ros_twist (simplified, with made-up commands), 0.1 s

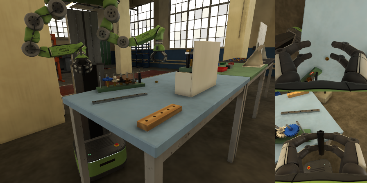R 279 -112 990, 80 -12 -59, -15 -99 0, 12, tips 19 -15 130, 18 13 129, -18 14 130, -18 -14 130. L 266 523 1004, -1 0 -100, 86 52 -1, 50, tips 18 33 132, 18 -33 132, -18 -32 132, -18 33 131. Base. Camera 1320 -308 1118, -83 48 -27, 51 86 -3

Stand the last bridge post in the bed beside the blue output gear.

right_twist: {linear: {x: 0.089, y: 0.057, z: 0.064}, angular: {x: -0.01, y: -0.59, z: 0.29}}
right_gripper: {position: 0.000}
right_thumb: {thumb_x: 0.000, thumb_y: 0.000, thumb_z: 0.000}
right_index: {index_x: 0.000, index_y: 0.000, index_z: 0.000}
right_middle: {middle_x: 0.000, middle_y: 0.000, middle_z: 0.000}
right_ring: {ring_x: 0.000, ring_y: 0.000, ring_z: 0.000}
left_twist: {linear: {x: 0.118, y: -0.070, z: -0.002}, angular: {x: -0.03, y: -0.02, z: -0.34}}
left_gripper: {position: 0.050}
left_thumb: {thumb_x: 0.000, thumb_y: 0.000, thumb_z: 0.000}
left_index: {index_x: 0.000, index_y: 0.000, index_z: 0.000}
left_middle: {middle_x: 0.000, middle_y: 0.000, middle_z: 0.000}
left_ring: {ring_x: 0.000, ring_y: 0.000, ring_z: 0.000}
cmd_vel: {linear: {x: 0.000, y: 0.000}, angular: {z: 0.00}}
